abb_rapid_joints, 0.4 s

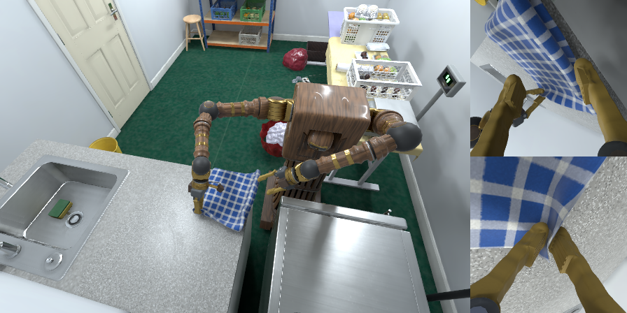R joints 116 71 63 91 -95 -59 111, 558 -484 946, 50 -4 -87, 87 1 50, 3. L joints 127 -6 57 93 -23 -13 30, 407 -224 989, 7 -73 -68, 41 64 -64, 56. Torso joints 331. Camera 876 -213 1796, -58 -17 -79, -23 97 -4
T_ROB_R: MoveAbsJ [115.7,71.2,63.2,90.5,-94.7,-59.1,111.0], vmax, fine, tool0;
T_ROB_R: g_MoveTo 3.3;
T_ROB_L: MoveAbsJ [126.6,-6.2,57.0,92.9,-22.9,-12.9,30.1], vmax, fine, tool0;
T_ROB_L: g_MoveTo 55.8;
Set_torso [331.2];

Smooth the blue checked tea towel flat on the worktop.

T_ROB_R: MoveAbsJ [115.6,71.3,63.2,90.6,-94.7,-59.0,111.0], vmax, fine, tool0;
T_ROB_R: g_MoveTo 0.0;
T_ROB_L: MoveAbsJ [131.2,-11.2,57.7,93.9,-15.6,-20.0,46.6], vmax, fine, tool0;
